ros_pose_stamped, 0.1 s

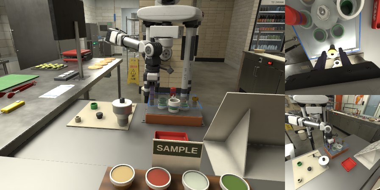R 674 78 106, 0 0 -100, 96 30 0, 40. Base. Camera 1449 338 418, -87 -35 -36, -38 93 1
pose: {position: {x: 0.6736, y: 0.0778, z: 0.1061}, orientation: {x: 0.593, y: 0.805, z: 0.002, w: 0.001}}
gripper: {position: 0.0398}
base: {forward: 0.0000, left: 0.0000, turn_left: 0.000}

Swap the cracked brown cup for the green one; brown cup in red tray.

pose: {position: {x: 0.6736, y: 0.0776, z: 0.1062}, orientation: {x: 0.612, y: 0.791, z: 0.001, w: 0.001}}
gripper: {position: 0.0189}
